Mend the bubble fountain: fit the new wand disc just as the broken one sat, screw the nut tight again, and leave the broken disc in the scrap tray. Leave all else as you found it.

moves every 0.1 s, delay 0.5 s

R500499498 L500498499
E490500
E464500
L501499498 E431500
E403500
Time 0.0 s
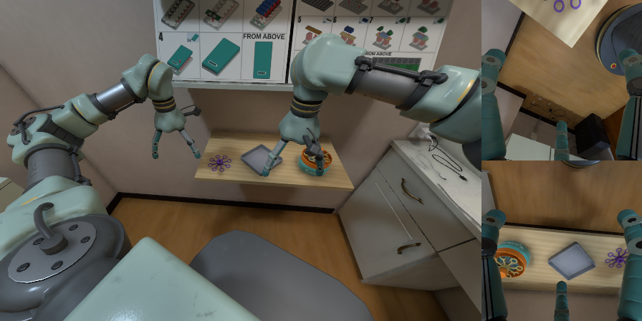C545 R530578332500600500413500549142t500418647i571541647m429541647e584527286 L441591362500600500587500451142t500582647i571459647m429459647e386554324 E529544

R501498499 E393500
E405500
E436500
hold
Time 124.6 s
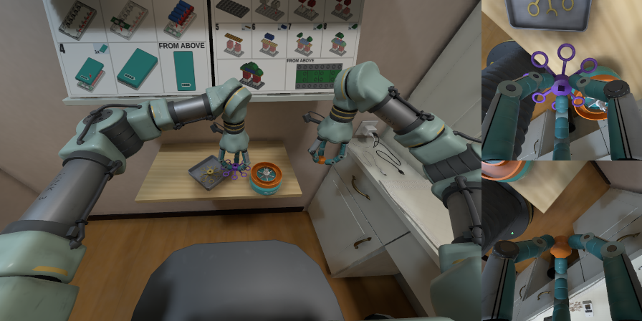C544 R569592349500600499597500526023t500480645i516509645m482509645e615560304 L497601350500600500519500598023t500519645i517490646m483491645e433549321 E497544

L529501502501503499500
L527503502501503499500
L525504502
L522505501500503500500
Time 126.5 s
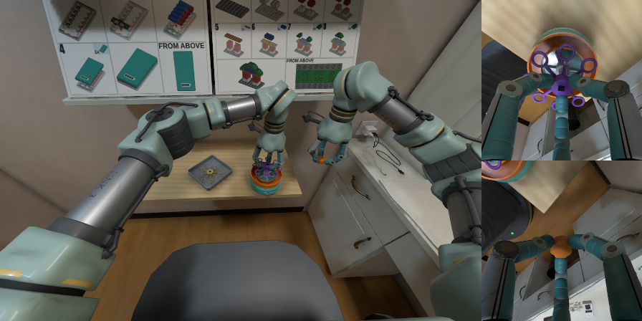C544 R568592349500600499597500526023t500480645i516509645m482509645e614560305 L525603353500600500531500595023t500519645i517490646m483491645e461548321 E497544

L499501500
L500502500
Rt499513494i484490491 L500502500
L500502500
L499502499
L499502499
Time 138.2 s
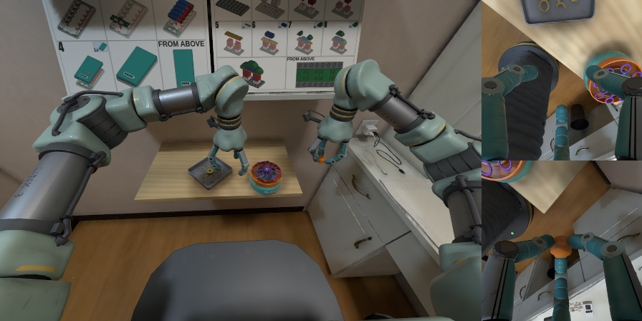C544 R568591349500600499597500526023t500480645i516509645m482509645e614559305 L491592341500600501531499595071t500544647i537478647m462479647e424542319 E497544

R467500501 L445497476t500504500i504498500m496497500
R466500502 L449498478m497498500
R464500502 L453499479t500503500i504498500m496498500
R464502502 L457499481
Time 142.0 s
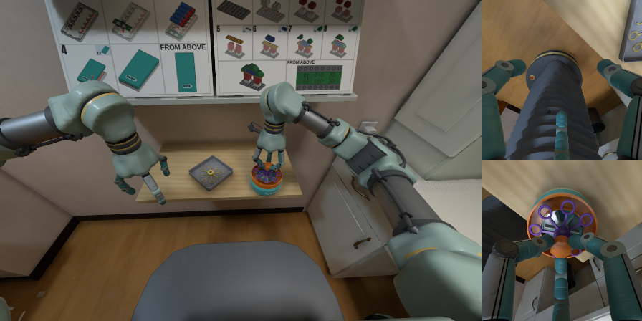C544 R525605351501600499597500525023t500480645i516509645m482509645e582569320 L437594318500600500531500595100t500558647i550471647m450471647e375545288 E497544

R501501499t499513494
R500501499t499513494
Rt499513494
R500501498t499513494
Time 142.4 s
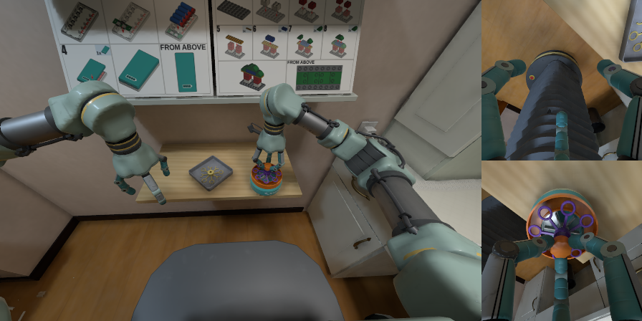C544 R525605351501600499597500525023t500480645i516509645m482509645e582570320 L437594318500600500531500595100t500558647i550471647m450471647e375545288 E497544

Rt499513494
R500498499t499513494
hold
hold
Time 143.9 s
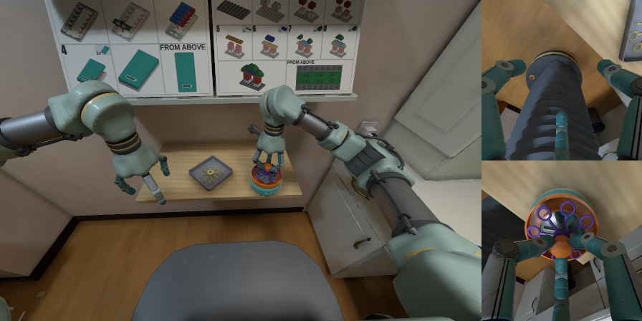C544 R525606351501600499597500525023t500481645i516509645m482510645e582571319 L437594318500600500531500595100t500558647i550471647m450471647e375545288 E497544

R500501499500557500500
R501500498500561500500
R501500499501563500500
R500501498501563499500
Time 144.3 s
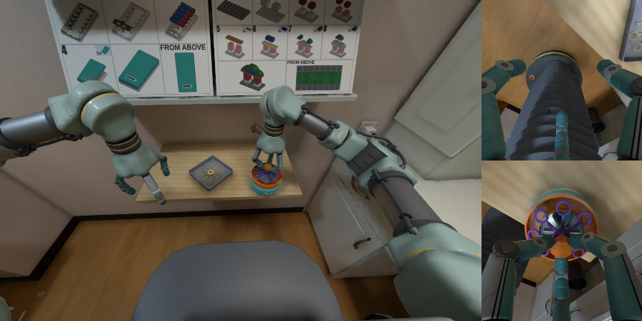C544 R525606351501600499600499508023t500481645i517509645m483510645e583570319 L437593318500600500531500595100t500558647i550471647m450471647e375545288 E497544

R500501499501563499500
R500500499500563500500
R500500499500563500500
R500500499500563500500
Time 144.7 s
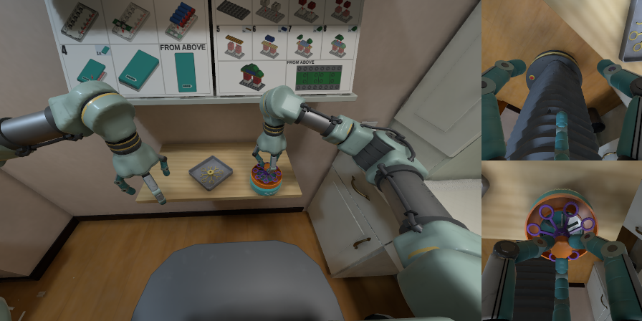C544 R525606352501600499587499451023t500481645i517509646m483510645e584564320 L437594318500600500531500595100t500558647i550471647m450471647e375545288 E497544

R500500499501563499500
R500500499501563499500
R500500499501563499500
R500500499500563500500t499513494i482492491m517488490
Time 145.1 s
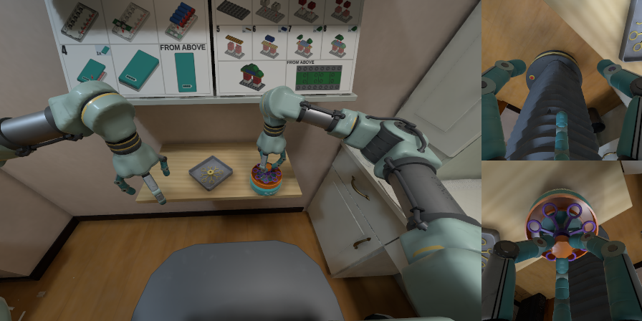C544 R525606352501600499539499408023t500481645i517509646m483510645e586557320 L437593318500600500531500595100t500558647i550471647m450471647e375545288 E497544

R500501499500563500500
R500500499500563500500
R500500499501563500500
R500500499501563499500
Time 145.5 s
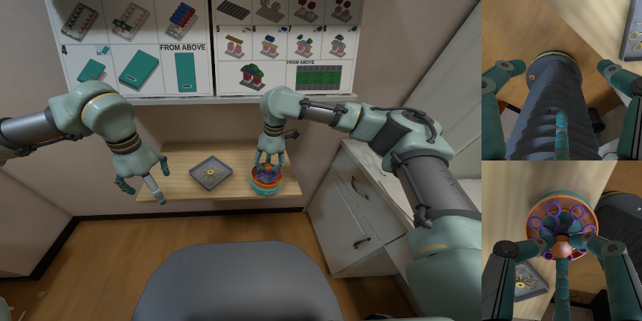C544 R525606352501600499474500403023t500481645i517509646m483510645e587551320 L437593318500600500531500595100t500558647i550471647m450471647e375545288 E497544

R500500499501564499500
R500501499500564499500
R500500500500564500500
R500500500500563500500t499513494m516488491
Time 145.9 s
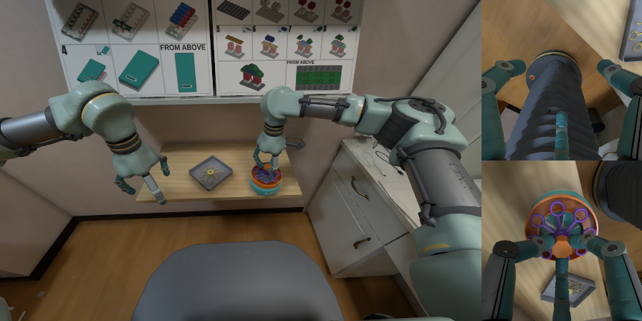C544 R525607352501600499421500439023t500481645i517509646m483510645e587544319 L437593318500600500531500595100t500558647i550471647m450471647e375545288 E497544

R501500499501563500500
R501500499501563499500
R501500499501563499500
R501501500500563499500
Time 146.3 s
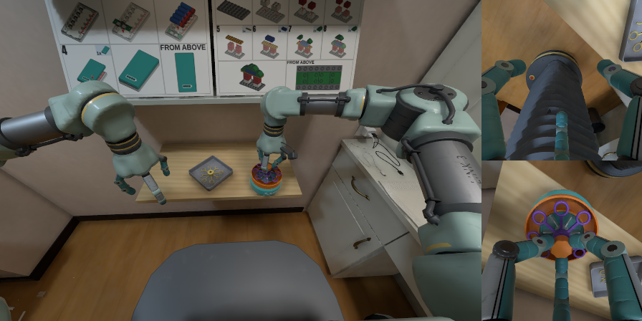C544 R525607352501600499400501502023t500480645i517509645m483510645e586538319 L437593318500600500531500595100t500558647i550471647m450471647e375545288 E497544

R501500500501563500500
R501500499501563500500
R501500499501562500500
R501501499500562499500
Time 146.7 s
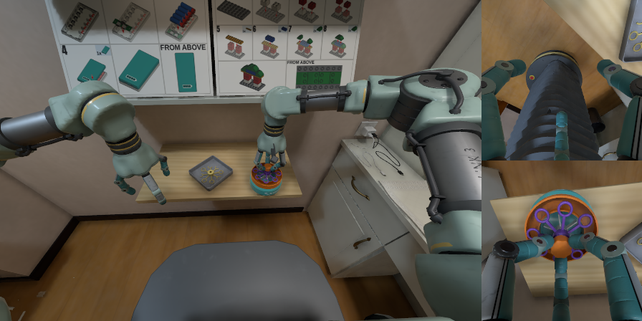C544 R525607351501600499422501563023t500480645i516509645m482509645e584531318 L437594318500600500531500595100t500558647i550471647m450471647e375545288 E497544

R501500499500562499500
R501500499500562499500
R501500499501559500500t499513494i484491491m518490490
R501500499501553500500
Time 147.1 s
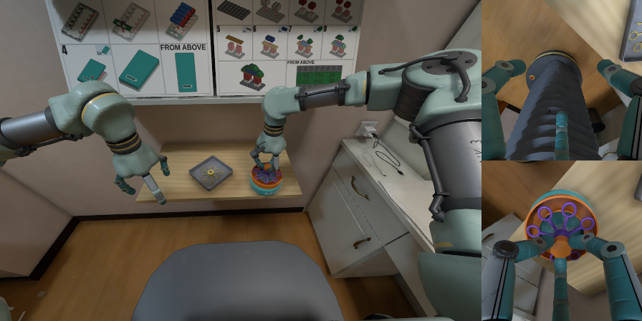C544 R525607351501600499478501597023t500480645i516509645m482509645e581525317 L437594318500600500531500595100t500558647i550471647m450471647e375545288 E497544

R501500498501543500500
R501500498500531500500
R501500498500518500500
R501500498500509500500
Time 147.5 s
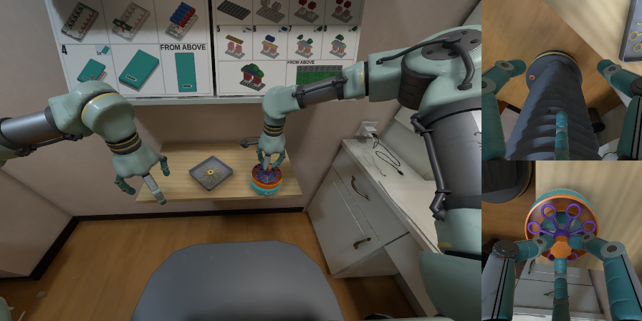C544 R525607351501600499549501587023t500480645i516509645m482509645e576517315 L437594318500600500531500595100t500558647i550471647m450471647e375545288 E497544

hold
hold
hold
hold
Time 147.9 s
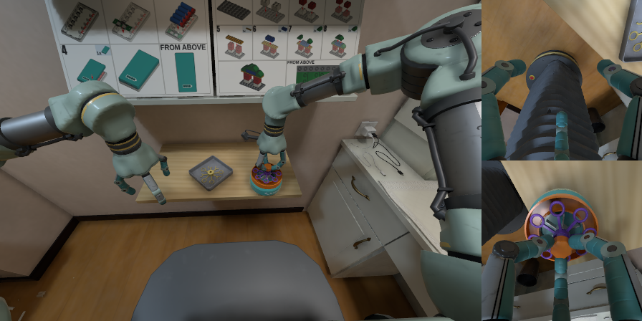C544 R525607352501600499577500564023t500480645i516509645m482509645e574513314 L437594318500600500531500595100t500558647i550471647m450471647e375545288 E497544

hold
R500499498e502507503
hold
R500498499e505510504
hold
Rt499513494i484490491m518490490
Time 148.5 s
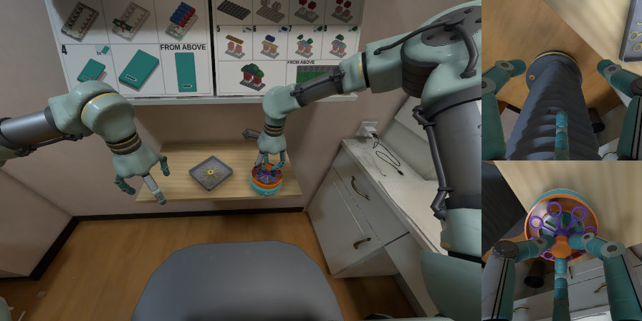C544 R525607351501600499580500559023t500480645i516509645m482509645e573512314 L437594318500600500531500595100t500558647i550471647m450471647e375545288 E497544

hold
hold
hold
hold
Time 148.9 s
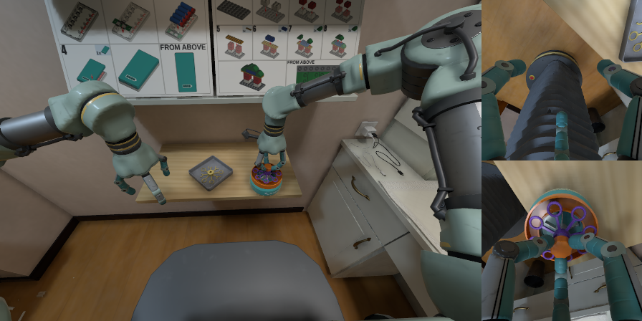C544 R525607351501600499580500560023t500480645i516509645m482509645e574513314 L437593318500600500531500595100t500558647i550471647m450471647e375545288 E497544

Re502508503
R500497498
Re506510503
hold
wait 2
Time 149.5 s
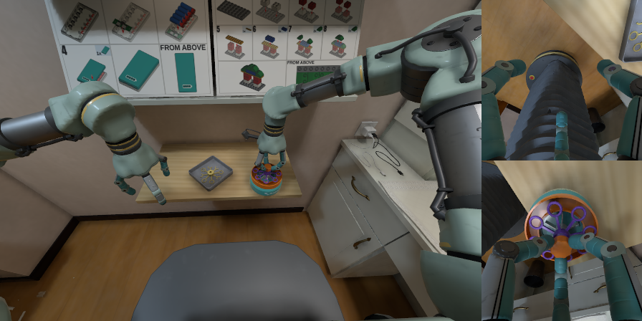C544 R525607351501600499580500560023t500480645i516509645m482509645e575515314 L437594318500600500531500595100t500558647i550471647m450471647e375546288 E497544

hold
hold
Rt499507497i492495496m510495496
Rt500501500i499500500m501500500
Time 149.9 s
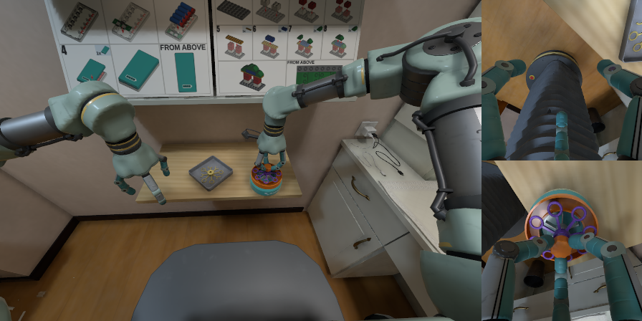C544 R525606351501600499580500560023t500480645i516509645m482509645e576516315 L437594318500600500531500595100t500558647i550471647m450471647e375545288 E497544

Rt500498500i501501500m499501500
Rt500497500i502501500m498501500
R501498499t500496499i503501499m497501499
Rt500495501i506503500m495502500
Rt500495501i506503500m496503500
Rt500496501i505503501
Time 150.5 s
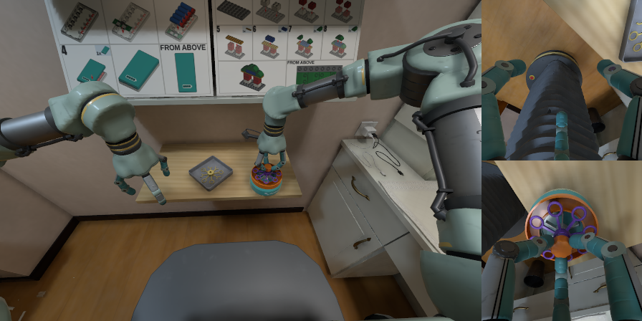C544 R525606351501600499580500560025t500480646i517510646m481510646e577517315 L437594318500600500531500595100t500558647i550471647m450471647e375546288 E497544

hold
Rt500498500
R501500498500496500500
R500501499500489500500e506516505
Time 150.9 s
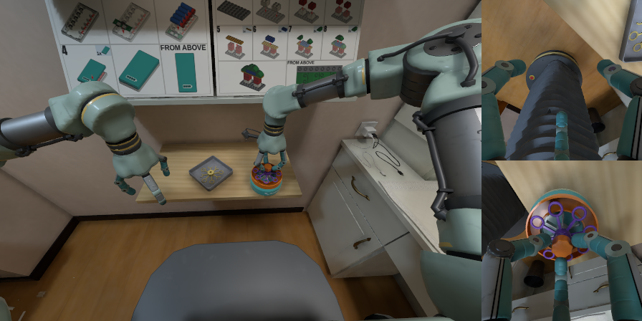C544 R525606351501600499580500560034t500475646i521512646m477512646e577517315 L437594318500600500531500595100t500558647i550471647m450471647e375546288 E497544

R500501499500477500500
R501500500500464500500m499501500
R501499500500452501500
R502499499499441501500
R501499499499433501500
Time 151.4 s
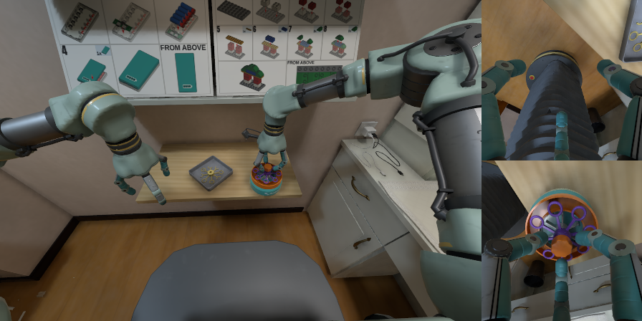C544 R525606351501600499580500560041t500471646i525514646m476514646e577517315 L437594318500600500531500595100t500558647i550471647m450471647e375546288 E497544

R501499499499429501500
R501499500500428501500
R501499500500427501500
R501499499500427501500
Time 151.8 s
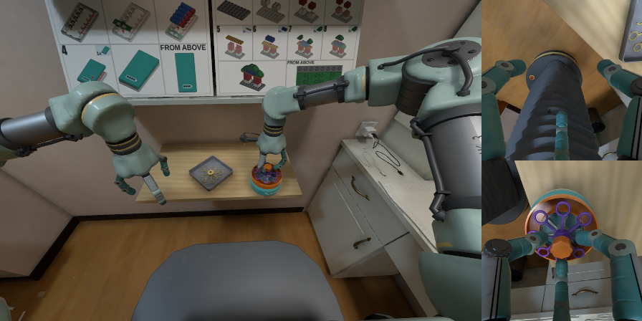C544 R525607351501600499557500582041t500471646i525514646m475514646e580522316 L437594318500600500531500595100t500558647i550471647m450471647e375546288 E497544

R501499498500427500500
R501499498500427500500
R501499499500427500500
R500499499499427501500
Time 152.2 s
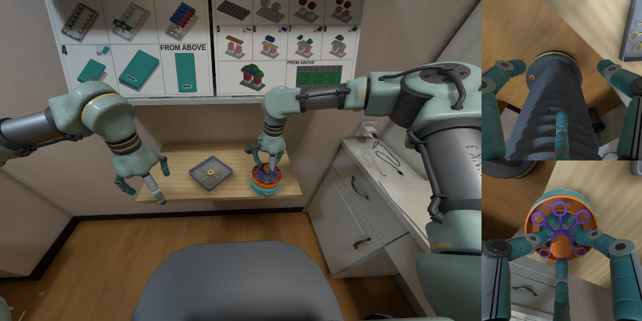C544 R525607352501600499489501599042t500471646i525514646m475515646e584530318 L437594318500600500531500595100t500558647i550471647m450471647e375546288 E497544

R500499499499427501500e501530503
R500499499499427501500
R501499499500427501500
R501499499500427501500
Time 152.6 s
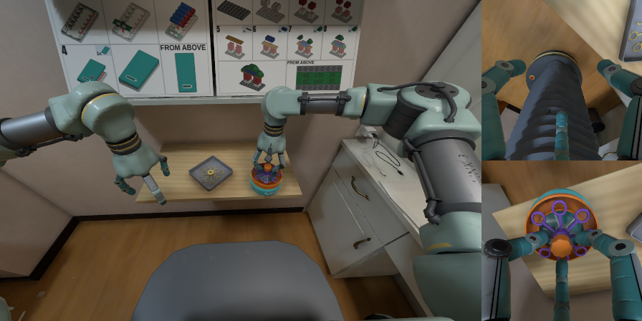C544 R525607352501600499423501563042t500471646i525514646m475515646e586537318 L437594318500600500531500595100t500558647i550471647m450471647e375546288 E497544

R501499499500427501500
R500499499500426500500
R500499499500426500500
R501499499500426500500
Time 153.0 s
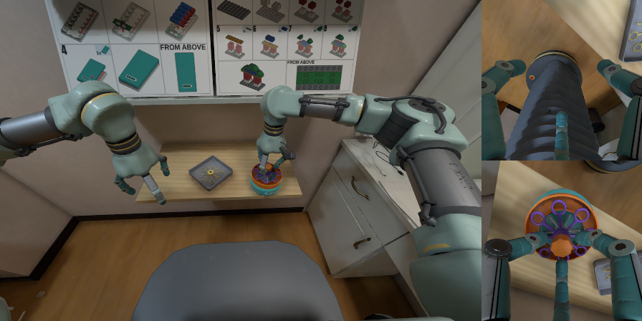C544 R526606354501600499400501491042t500471646i525514646m475515646e588544321 L438593320500600500531500595100t500558647i550471647m450471647e376545289 E497544

R501499499500427501500
R501499498499427501500
R501499499499427501500
R501499499499427501500
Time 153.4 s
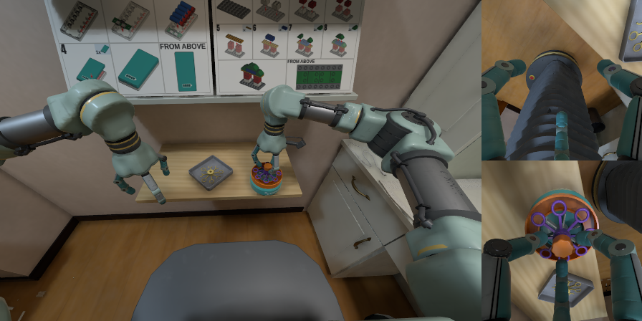C544 R526605354500600499435499424042t500471646i525514646m475515646e588551322 L438592320500600500531500595100t500558647i550471647m450471647e376544289 E497544

R501499499500427501500
R501499499500427501500
R500499499500427501500e494514500
R500499499500430501500
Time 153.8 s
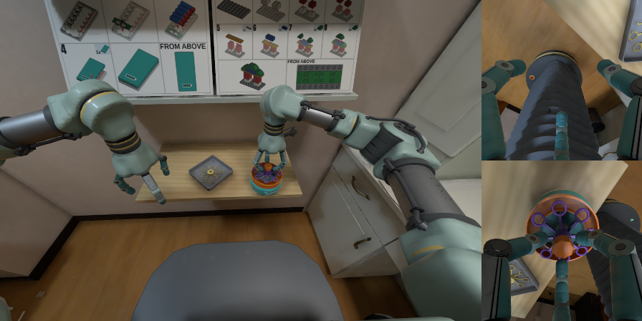C544 R526605354501600499508499400042t500471646i525514646m475515646e587558322 L438592320500600500531500595100t500558647i550471647m450471647e376544289 E497544

R501499499500435500500
R501499499500444500500
R501499499500456500500
R500499499500469500500
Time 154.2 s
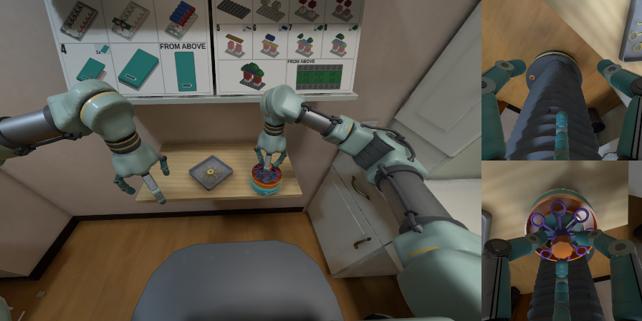C544 R526605353500600499575499434042t500471646i525514646m475515646e585565322 L438592320500600500531500595100t500558647i550471647m450471647e376544289 E497544

hold
hold
R501499499500497500500
hold
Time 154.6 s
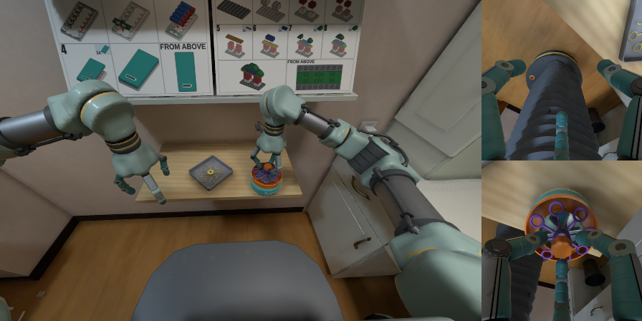C544 R526605353501600499600499499042t500471646i525514646m475515646e584568322 L438592320500600500531500595100t500558647i550471647m450471647e376544289 E497544

hold
hold
R500499499t500507500i493496500m506496500
Rt500511500i490494500m510494500
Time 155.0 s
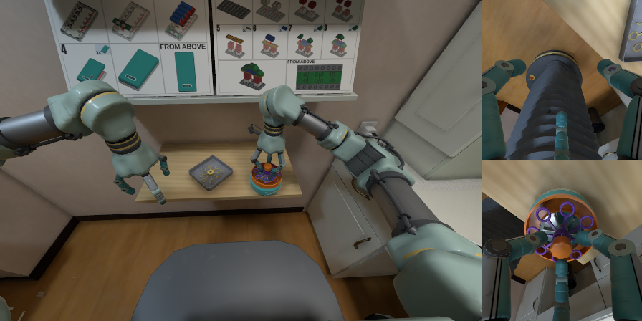C544 R526606353501600499597499526042t500471646i525514646m475515646e583570322 L438592320500600500531500595100t500558647i550471647m450471647e376544289 E497544

Rt500511500i490494500
Rt500501500i497498499m502499500
Rt500505498i493496496m508495496
R500499499t500510494i486492491m515491491
Rt500510495i487493493m514492493
